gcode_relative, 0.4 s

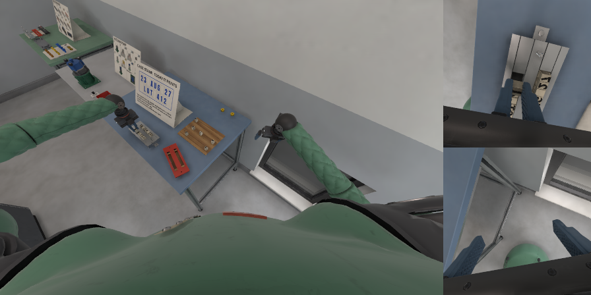R 584 -309 107, 28 8 -96, -18 -98 -13, 110. L 779 483 59, 0 0 -100, 69 -72 0, 15. Base. Camera 130 -5 798, 52 -5 -85, -10 -99 0

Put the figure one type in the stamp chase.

T2 G91 G1 X-2.2 Y-2.5 Z-12.1 A0.0 B0.0 C0.0 S9.3
